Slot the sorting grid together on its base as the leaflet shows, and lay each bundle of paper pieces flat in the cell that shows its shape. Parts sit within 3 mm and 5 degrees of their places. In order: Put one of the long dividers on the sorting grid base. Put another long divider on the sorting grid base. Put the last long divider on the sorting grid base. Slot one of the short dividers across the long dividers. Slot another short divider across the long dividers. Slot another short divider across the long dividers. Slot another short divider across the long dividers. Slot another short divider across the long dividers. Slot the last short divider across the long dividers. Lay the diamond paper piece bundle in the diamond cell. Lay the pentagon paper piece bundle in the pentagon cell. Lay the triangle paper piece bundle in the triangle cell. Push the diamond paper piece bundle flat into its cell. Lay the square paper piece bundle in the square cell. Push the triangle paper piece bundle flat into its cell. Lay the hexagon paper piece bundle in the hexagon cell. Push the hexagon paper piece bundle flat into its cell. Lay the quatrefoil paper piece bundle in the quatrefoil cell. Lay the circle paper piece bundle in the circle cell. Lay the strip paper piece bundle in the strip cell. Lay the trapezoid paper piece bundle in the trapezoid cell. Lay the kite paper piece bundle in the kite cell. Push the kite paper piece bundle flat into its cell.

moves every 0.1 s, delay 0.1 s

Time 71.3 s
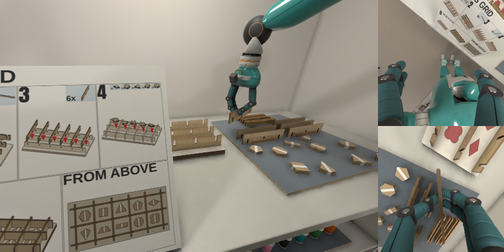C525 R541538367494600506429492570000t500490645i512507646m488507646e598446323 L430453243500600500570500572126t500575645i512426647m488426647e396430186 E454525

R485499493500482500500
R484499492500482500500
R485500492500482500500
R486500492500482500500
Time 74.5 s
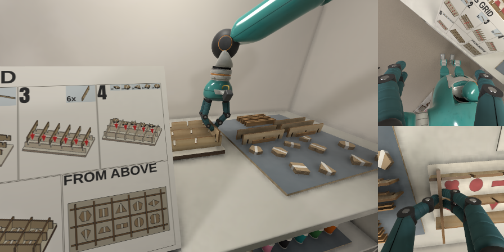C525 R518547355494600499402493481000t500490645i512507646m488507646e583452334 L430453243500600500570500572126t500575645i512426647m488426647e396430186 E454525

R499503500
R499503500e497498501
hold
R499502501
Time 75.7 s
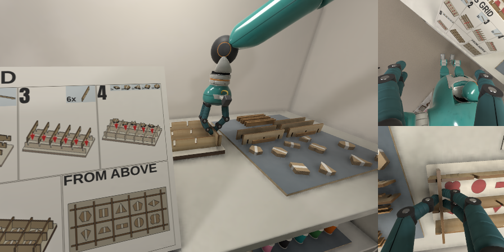C525 R518550355494600499402493481000t500490645i512507646m488507646e581452334 L430453243500600500570500572126t500575645i512426647m488426647e396430186 E454525

hold
R500501500
R500503500
R500504500
R500504499
R500504499
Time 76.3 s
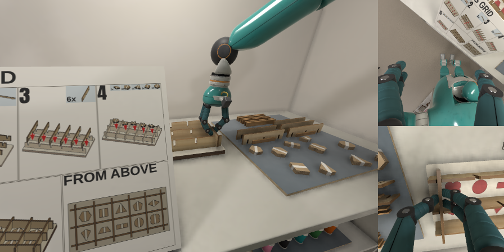C525 R518551355494600499402493481000t500490645i512507646m488507646e581453335 L430453243500600500570500572126t500575645i512426647m488426647e396430186 E454525

R500504499
R500503500
R500503500
R500503500
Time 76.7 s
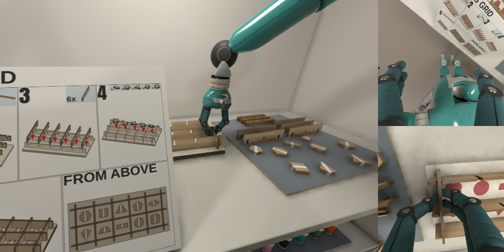C525 R518553355494600499402494481000t500490645i512507646m488507646e581453335 L430453243500600500570500572126t500575645i512426647m488426647e396430186 E454525

R500502500
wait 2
R500501500
R500500500t500517491i500487494m500487493
Rt500506497i500495498m500495498
Rt500499500i500501500m500501500
Rt500498500i500502500m500502500
Rt500497500i500503500m500503500
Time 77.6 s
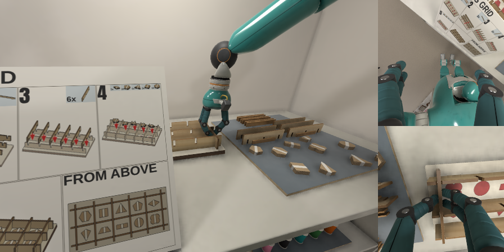C525 R518553355494600499402493481002t500489645i512508647m488508646e580453335 L430453243500600500570500572126t500575645i512426647m488426647e396430186 E454525

Rt500496500i500504500m500504500
Rt500495500i500506500m500506500
Rt500498500
hold
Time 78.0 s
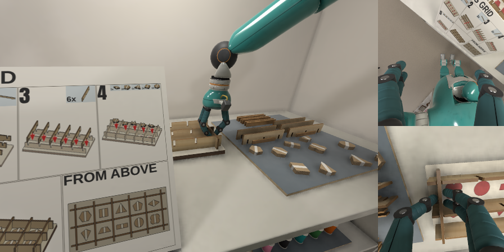C525 R518553355494600499402493481011t500484645i512512647m488512646e580453335 L430453243500600500570500572126t500575645i512426647m488426647e396430186 E454525

hold
hold
hold
R501494500
R501487500
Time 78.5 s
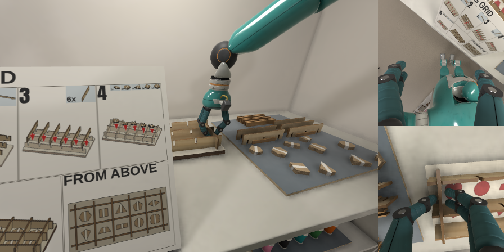C525 R518552355494600499402494481015t500484645i512515647m488515646e581453335 L430453243500600500570500572126t500575645i512426647m488426647e396430186 E454525

R501481501
R502478501500501500500
R504479501500505500500
R507483502500510500500
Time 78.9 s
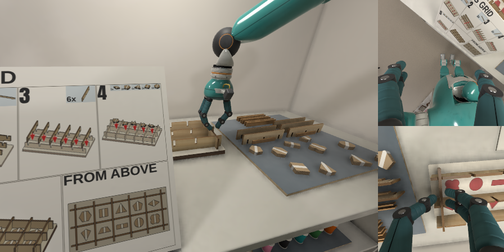C525 R519545356493600499402493482015t500484645i512515647m488515646e584451333 L430453243500600500570500572126t500575645i512426647m488426647e396430186 E454525

R511490504500514500500
R514497505500516500500t500499500
R516500504499517500500t500500501
R516500503500518500500
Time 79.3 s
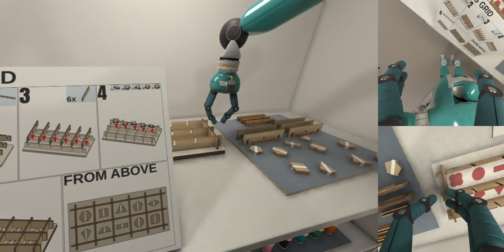C525 R525541357493600500400493507015t500483645i512515647m488515646e590449330 L430453243500600500570500572126t500575645i512426647m488426647e396430186 E454525

R515500503500518500500
R515501503500518500500
R515500504500518500500
R516499504500518500500m500499500
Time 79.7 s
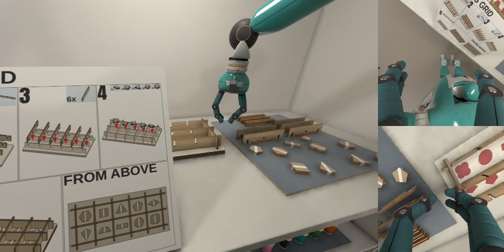C525 R531541359493600502405493530015t500484646i512515647m488515646e593448327 L430453243500600500570500572126t500575645i512426647m488426647e396430186 E454525

R516499504500518500500
R516500504500518500500
R515500504500518500500
R515500505500518500500
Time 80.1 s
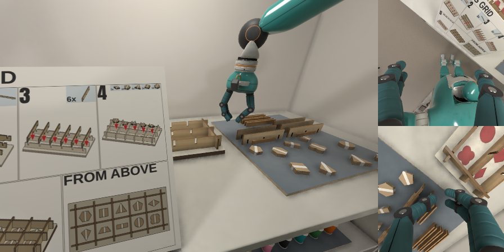C525 R538541360494600504417493555014t500484646i512515647m488515646e597447324 L430453243500600500570500572126t500575645i512426647m488426647e396430186 E454525

R515500505500517500500
R516499504500518500500t500501499i500499500
R516499504500518500500
R516500504501518500500t500501500
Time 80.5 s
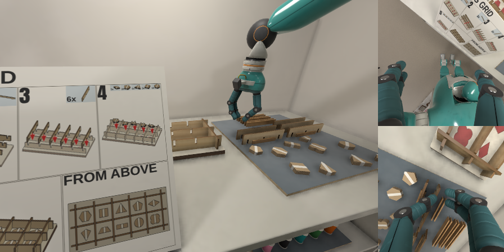C525 R544541362495600505435493575014t500484645i512515647m488515646e600446322 L430453243500600500570500572126t500575645i512426647m488426647e396430186 E454525

R516500503501518500500
R515500503500517500500
R514500504500517500500e506502494
R513501504500516500500
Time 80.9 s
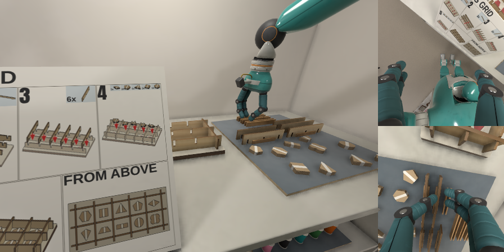C525 R551541364497600507457492590013t500485646i512514647m488515646e603445319 L430453243500600500570500572126t500575645i512426647m488426647e396430186 E454525

R511506503500513500500
R508510502500510500500
R505515500500505500500
R502515500
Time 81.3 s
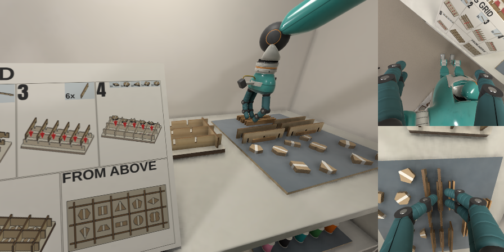C525 R556545362498600507473492596013t500485646i512514647m488515646e605447315 L431454239500600500569500572126t500575645i512426647m488426647e398431182 E454525

R501514500500500500500
R500512500
R500507500
hold
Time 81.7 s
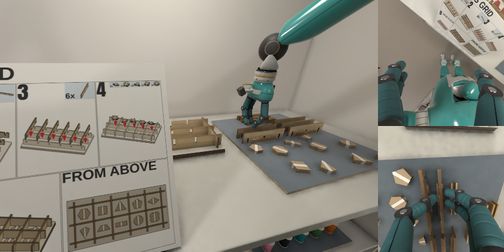C525 R557551362498600507474492596013t500485646i512514647m488515646e603448317 L431454239500600500569500572126t500575645i512426647m488426647e398432182 E454525

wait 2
R499503500
R499506501500501500500
R499508501
R499508500
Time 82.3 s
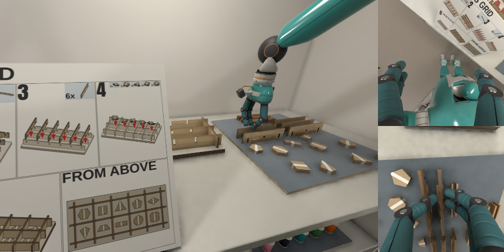C525 R557552362498600507474492596013t500485646i512514647m488515646e602449318 L431454239500600500569500572126t500575645i512426647m488426647e398432182 E454525

R500508500
R500506501
R500504501
R500503500
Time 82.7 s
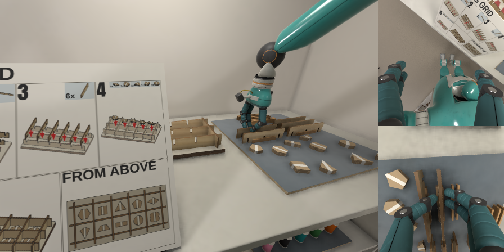C525 R556555362498600507474492596013t500485646i512514647m488515646e601450320 L431454239500600500569500572126t500575645i512426647m488426647e398432182 E454525

R500503500
hold
hold
Rt500505500i500496500m500497500
